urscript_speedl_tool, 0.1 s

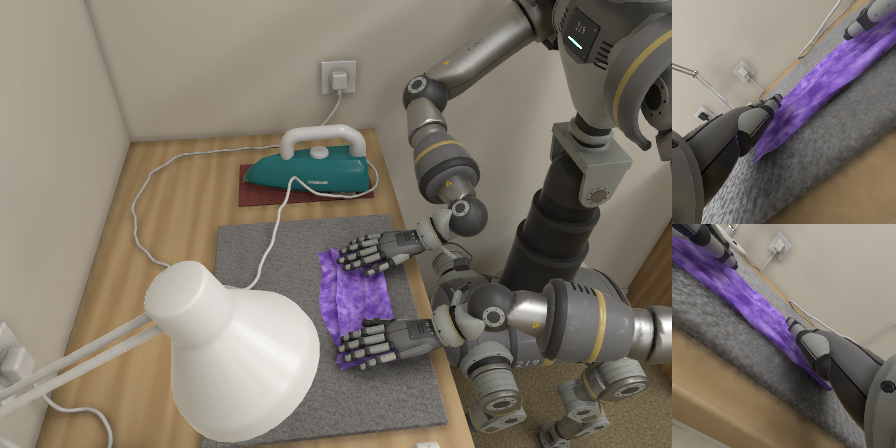R 92 745 644, -32 95 -2, -94 -32 -8, 22, tips 46 88 62, 22 118 85, 4 127 88, -15 122 82, -33 103 72. L 91 746 468, -32 95 -2, 94 32 8, 25, tips 47 -87 63, 22 -121 81, 4 -129 86, -15 -122 81, -34 -103 71. Camera 1633, 1 69 73, 100 -1 0

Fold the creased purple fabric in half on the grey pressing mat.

speedl(in_tool([0.007, -0.010, 0.021, 0.00, 0.00, 0.00]), a=5) # right
rq_move(185) # right
set_thumb([0.000, 0.000, 0.000]) # right
set_index([0.000, 0.000, 0.000]) # right
set_middle([0.000, 0.000, 0.000]) # right
set_ring([0.000, 0.000, 0.000]) # right
set_little([0.000, 0.000, 0.000]) # right
speedl(in_tool([-0.001, 0.008, 0.024, 0.00, 0.00, 0.00]), a=5) # left
rq_move(175) # left
set_thumb([0.000, 0.000, 0.000]) # left
set_index([0.000, 0.000, 0.000]) # left
set_middle([0.000, 0.000, 0.000]) # left
set_ring([0.000, 0.000, 0.000]) # left
set_little([0.000, 0.000, 0.000]) # left
